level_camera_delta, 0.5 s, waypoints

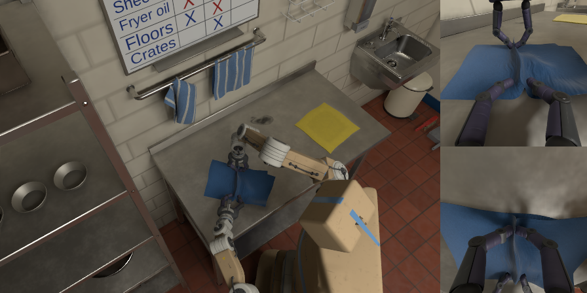R 39 1404 818, 0 100 0, 98 0 -20, 0, tips 0 -7 143, 0 9 142. L 9 1406 679, 18 41 89, 98 0 -20, 21, tips 0 31 147, 0 -7 148. Camera 2299, -3 83 56, 100 3 0

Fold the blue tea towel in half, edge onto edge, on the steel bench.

R501502500500500500500t500519489i500473485 L501504500499500500479t500467487i500541472
